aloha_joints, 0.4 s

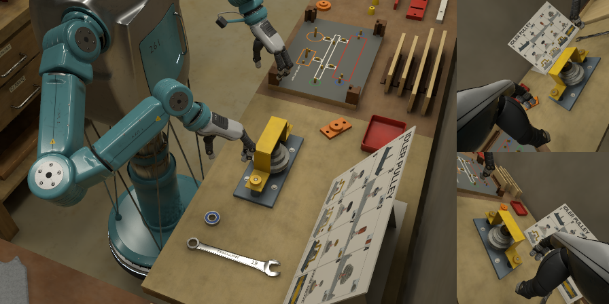R joints 35 62 -31 138 52 -80 38, 401 -235 1033, 0 0 -100, 94 34 0, 60, tips 15 10 125, 21 84 126, 4 85 125. L joints 87 42 -91 135 46 -80 77, 398 90 1035, 0 0 -100, -94 34 0, 60, tips 15 -9 125, 21 -84 125, 4 -84 125. Torso joints 369. Base. Camera 712 -939 1899, -27 61 -74, 93 36 -4
[1.526, 0.729, -1.591, 2.361, 0.802, -1.397, 1.351, 0.63, 0.015, -0.009, 0.125, 0.021, -0.084, 0.125, 0.004, -0.084, 0.125, 0.605, 1.079, -0.540, 2.402, 0.907, -1.390, 0.657, 0.62, 0.015, 0.010, 0.125, 0.021, 0.084, 0.126, 0.004, 0.085, 0.125, 0.369, 0.000, 0.000, 0.000]

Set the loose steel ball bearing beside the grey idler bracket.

[1.525, 0.735, -1.592, 2.367, 0.798, -1.396, 1.352, 0.63, 0.015, -0.009, 0.125, 0.021, -0.084, 0.125, 0.004, -0.085, 0.125, 0.609, 1.075, -0.543, 2.407, 0.903, -1.399, 0.661, 0.63, 0.015, 0.009, 0.125, 0.021, 0.084, 0.126, 0.004, 0.085, 0.125, 0.369, 0.025, -0.010, -0.048]
